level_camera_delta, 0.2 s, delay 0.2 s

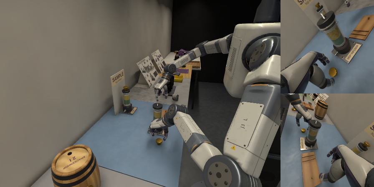R 138 475 934, 8 98 -16, -86 -1 -50, 41, tips 15 8 125, 15 85 126, 6 43 74, -10 40 66, -21 39 60. L 84 549 626, 0 100 0, 77 0 -64, 53, tips 15 -13 125, 24 -81 125, 6 -81 125, -10 -40 66, -21 -39 60. Base. Camera 608, -1 42 91, 100 4 0

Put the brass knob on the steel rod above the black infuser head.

R500500500500500500499t500500500i500501500m500500500r500500500l500500500 L501511499500500500492t500496500i500502500m500502500r501500500l500500500 B500500500
